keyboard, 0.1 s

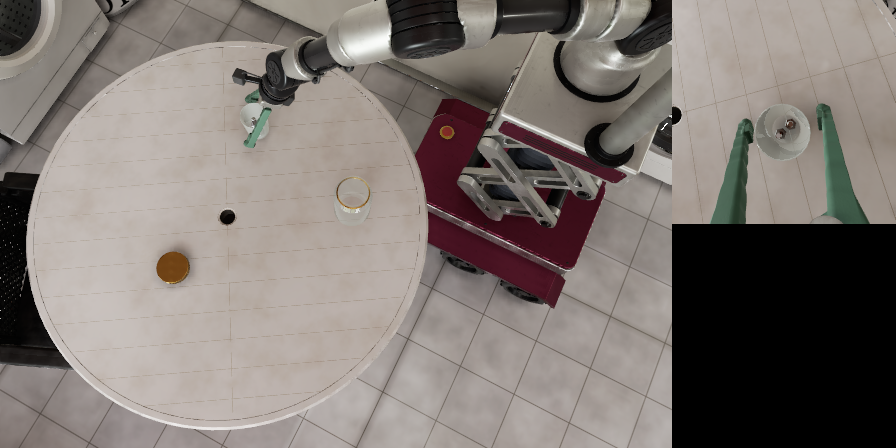R -206 1158 556, -44 90 0, -1 -1 100, 96. Camera 1931, -1 97 26, 100 1 0

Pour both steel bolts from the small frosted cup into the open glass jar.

-
